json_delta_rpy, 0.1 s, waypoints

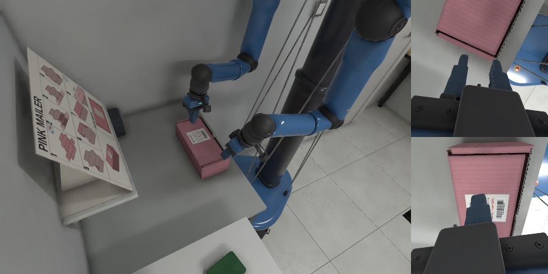R 430 -92 143, 11 -1 -99, -98 -16 -11, 0. L 384 126 145, 19 -34 -92, -96 -24 -10, 35. Base. Camera 772 572 875, -35 -56 -75, -89 45 8

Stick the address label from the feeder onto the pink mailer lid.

{"right": {"position": {"x": -27.4, "y": -53.3, "z": 21.7}, "rotation": {"roll": -2.0, "pitch": -4.1, "yaw": 9.7}, "grip": 0.43}, "left": {"position": {"x": -20.5, "y": 46.4, "z": 21.8}, "rotation": {"roll": 8.7, "pitch": -1.6, "yaw": 15.0}, "grip": 0.64}}
